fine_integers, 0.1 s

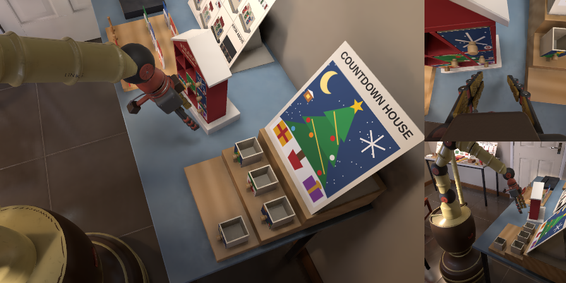R 594 196 891, 37 6 -93, 14 -99 -1, 61. Base. Camera 474 -325 1639, 18 48 -86, 94 -35 0
59366,19642,89072,-30430,-2143,-5934,6123,0,0,0

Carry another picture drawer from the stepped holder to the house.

61287,14565,90693,-30623,-1645,-5898,6124,0,0,0
